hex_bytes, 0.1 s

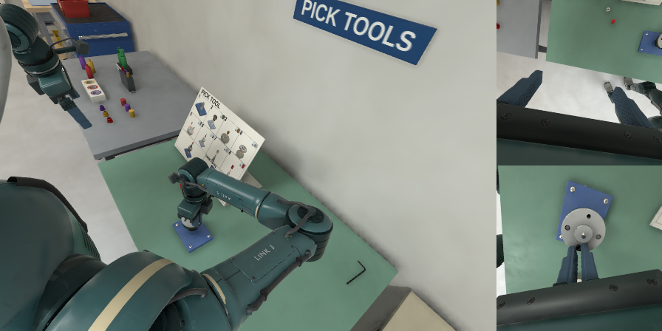R -84 646 429, 0 100 0, 38 0 93, 8. L -396 368 559, 9 95 28, 57 19 -80, 110. Base. Camera 747, 8 68 73, 99 -11 0

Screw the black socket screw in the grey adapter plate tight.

7F67E78058027FDAB1FFF800800800800800800000800800800
